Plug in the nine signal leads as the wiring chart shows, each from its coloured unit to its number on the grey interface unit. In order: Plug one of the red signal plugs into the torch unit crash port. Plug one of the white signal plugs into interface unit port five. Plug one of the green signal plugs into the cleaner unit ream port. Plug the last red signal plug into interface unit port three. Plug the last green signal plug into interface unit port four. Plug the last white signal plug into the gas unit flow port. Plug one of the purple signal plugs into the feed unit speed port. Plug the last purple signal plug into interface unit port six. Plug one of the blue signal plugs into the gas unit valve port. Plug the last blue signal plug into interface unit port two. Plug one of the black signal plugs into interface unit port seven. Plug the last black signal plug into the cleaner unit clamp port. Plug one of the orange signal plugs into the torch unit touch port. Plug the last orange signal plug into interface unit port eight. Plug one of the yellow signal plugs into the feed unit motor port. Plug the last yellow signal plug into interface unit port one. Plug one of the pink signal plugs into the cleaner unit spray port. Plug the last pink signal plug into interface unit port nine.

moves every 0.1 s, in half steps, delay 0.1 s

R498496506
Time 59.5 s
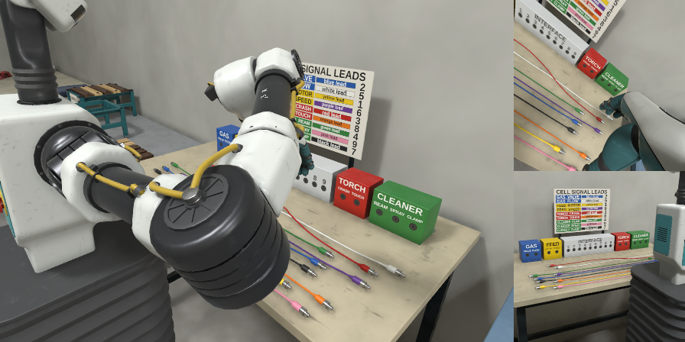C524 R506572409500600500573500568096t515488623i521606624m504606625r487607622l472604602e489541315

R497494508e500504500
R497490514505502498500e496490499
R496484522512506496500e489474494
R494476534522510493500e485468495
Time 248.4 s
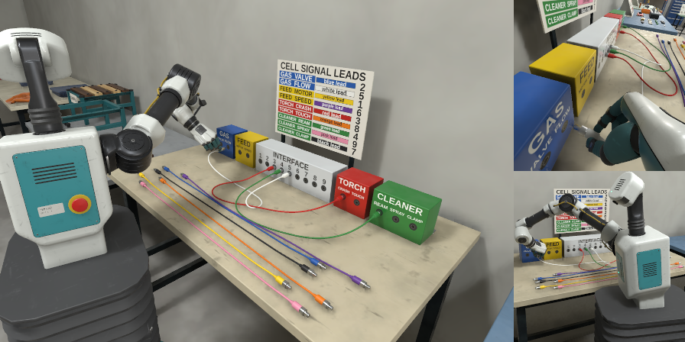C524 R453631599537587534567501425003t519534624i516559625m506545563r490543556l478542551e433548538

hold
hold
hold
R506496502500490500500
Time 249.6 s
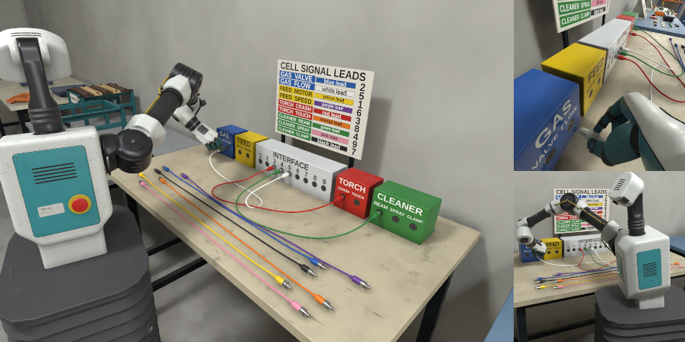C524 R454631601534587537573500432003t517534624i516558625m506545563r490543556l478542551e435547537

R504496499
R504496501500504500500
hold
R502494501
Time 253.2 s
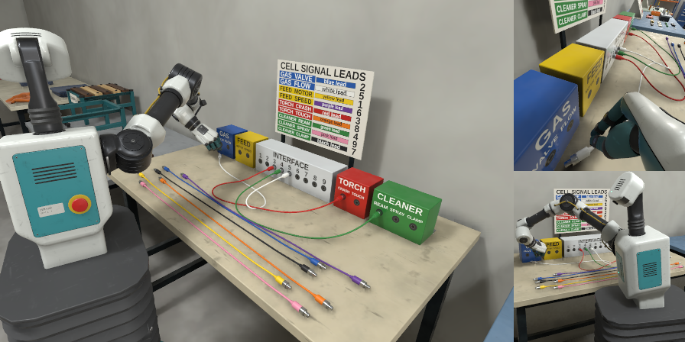C524 R454631601535586536571500430000t514540625i517552626m506544570r490540561l479540556e435547538

Rt503526489i504475489m500500499r500501499l500500499
R499494496i504475489m500500497r500500498
R505474493498494499500t503516493i503484493m500500498r500500498
R513454488498486499500t503500498i500502499m500500503r500500502l500500502
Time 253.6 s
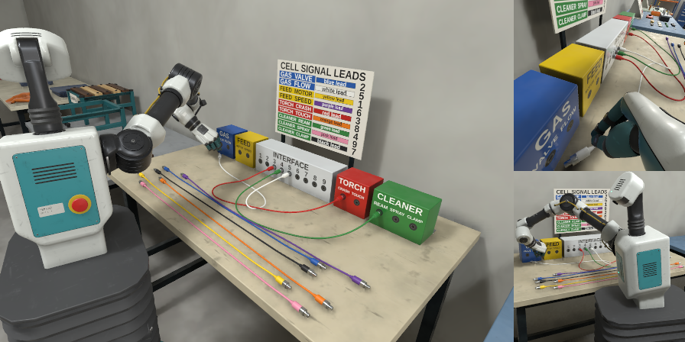C524 R454629601535587536572500431000t512542624i517549625m506544568r490541561l478540555e435546537

R525454477496466501500t503487500i498515500m500500506r500500505
R529474468491444501500t502486500i498518501l500500503
R512488472495432502500i498514501m500500503r500500502
R485490482499430502500i499507500r500500501l500500502
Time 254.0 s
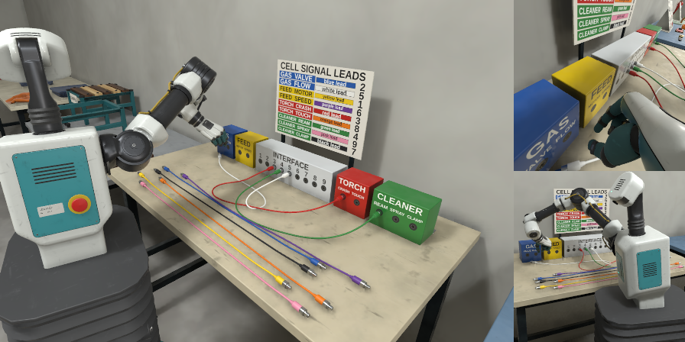C524 R458623596520589542592499460011t515529624i515565626m506544574r490541565l478540558e453542525

R462488493506434502500t500498500
R454486498509444499500
R466488500507466498500l501499501
R484492498503486499500l501499500
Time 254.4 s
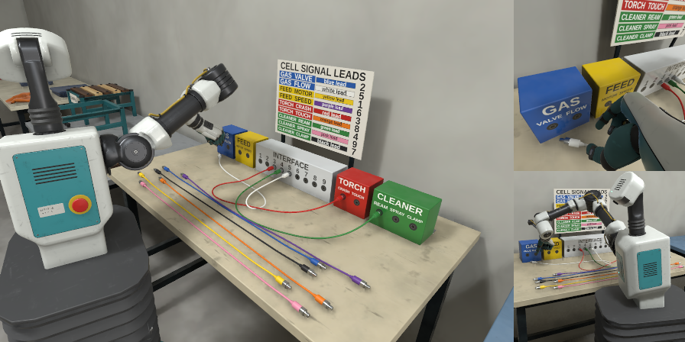C524 R450622596502587550600500497014t515527624i515567625m506544574r490540566l478540560e466545517

R496496499
hold
hold
R508514513502498501500
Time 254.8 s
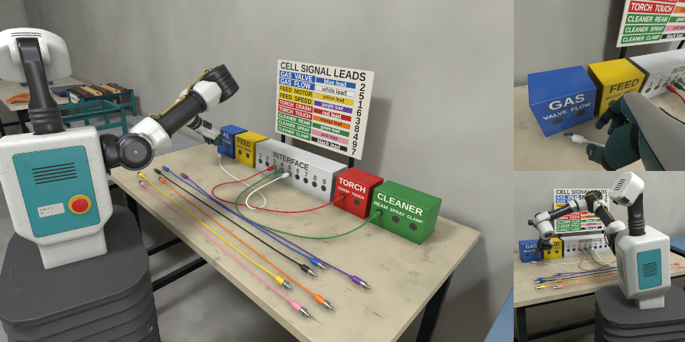C524 R450622596501587550600500498014t515527624i515567625m506544574r490540566l479539559e466545517

R517534530502494501500
R524554540501490503500
R524556540501488503500
R518552528
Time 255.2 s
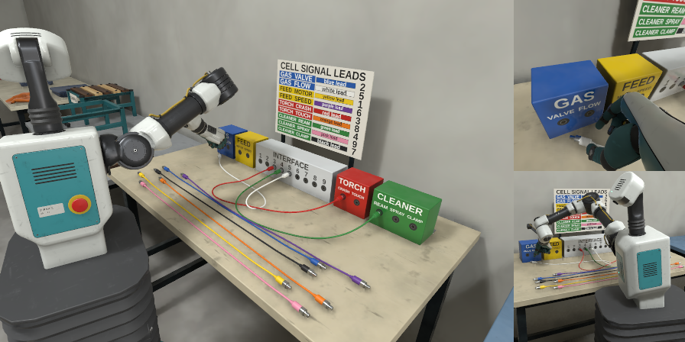C524 R454632604497586550600501504014t515527624i515567625m506544574r490540566l479539559e464549521

R507542511500496500500
R498530499
R497522497
R499518497
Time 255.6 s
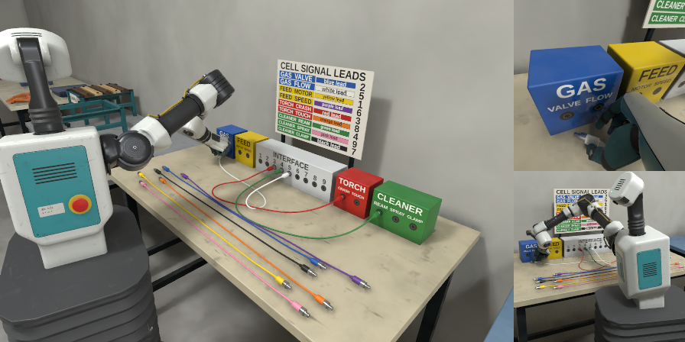C524 R455639606496586550600501506014t515527624i515567625m506544574r490540566l479539559e461550525

R501514496
R501506496
R499500496
R499500497
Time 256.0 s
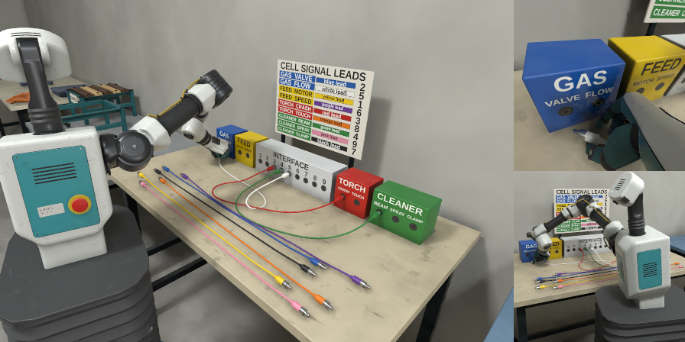C524 R455641606496586551600501506014t516526624i515567625m506544574r490540566l479539559e460551525

Rt499501500
Rt500505499i501496499m500500499r500500499l500500499
Rt500512497i501489497m500500497r500500497l500500498
Rt501520494i503482494l500500497
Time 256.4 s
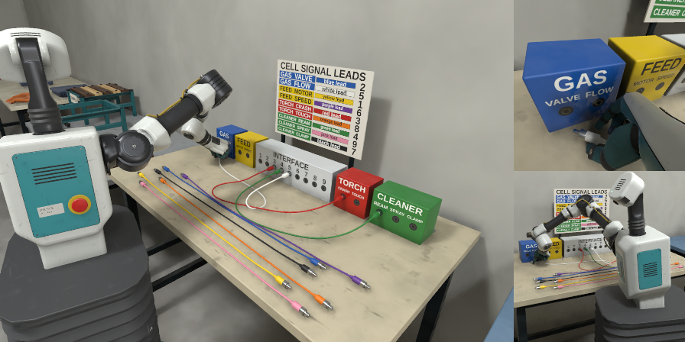C524 R455642606496586550600501506008t516530624i516563624m506544573r490540565l479539559e460551526

Rt501521493i503481494m500500497r500500497l501500497
Ri503484494m500500497r500500497
Rt501517494i502484494m500500497l501501498
Rt500511497i501490497m500500497r500500497l500501498
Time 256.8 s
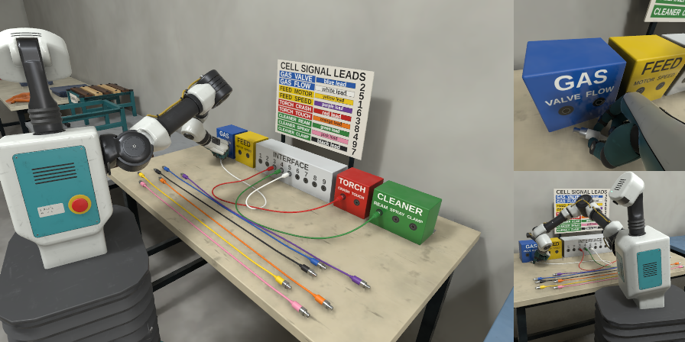C524 R455642606496586550600501506002t517535623i517559624m506544569r491540561l479539555e460551526

Rt499505499i500496499m500500497l500500498
Rt500508498i501492498m500500497r500500497l500500498
Rt500511496i501489496m500500497l500501498
R499496497t501514495i502487495m500500497r499501498l500501498
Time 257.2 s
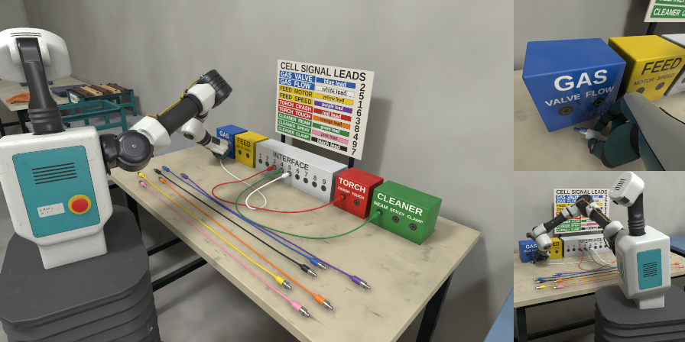C524 R455642606496586550600501506003t516534623i516560624m506544566r491540558l479540553e460551526

Rt501516494i503485494
R499494496t501518493i503483493m500501498l500501499
Rt500511496i501489496r500501499
Rt500504499i500495499m500501499l500501499
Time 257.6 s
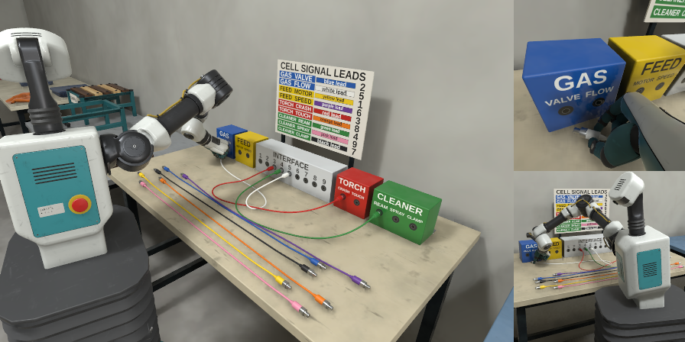C524 R455641605496586550600501506003t516535623i516559624m507545563r490541557l478541551e460551525

R501494498r500501499
Rr500501499
R501494498t500508498i501492498r500502499
R499494497
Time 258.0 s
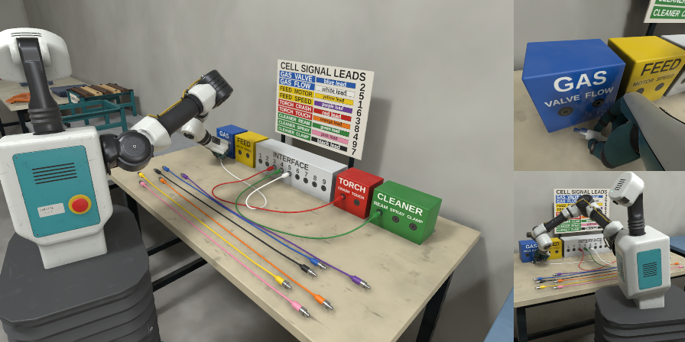C524 R455641606496586550600501506004t516534623i516560624m507545562r490542556l478542551e460551525

hold
Rt501508498i501492497
Ri501491497
Rt501504499i501496499
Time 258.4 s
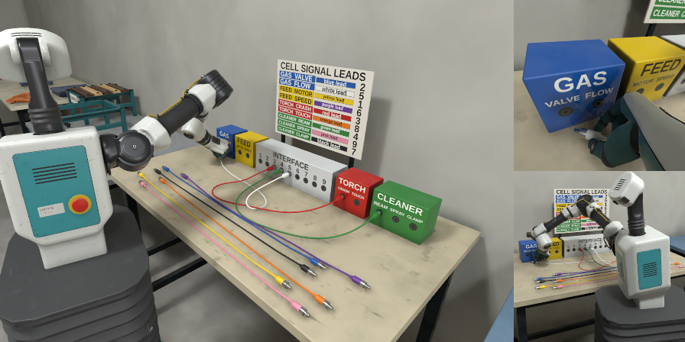C524 R455641606496586550600501506004t516534624i516559624m507545562r490543556l478542551e460551525

Rt500501500i500501500
R499498497t500499500i500502500
R499500497t500499500
R499500497
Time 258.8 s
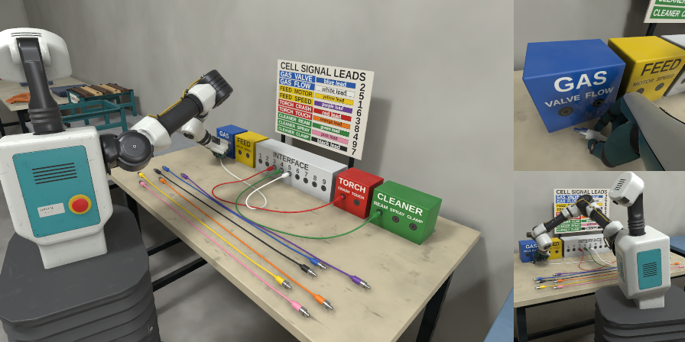C524 R455641606496586550600501506006t516533624i516562625m507545562r490543556l478542551e460551526

hold
hold
Rt499503501i499503501m500499512r500497511l501497509
hold
Rr500498509
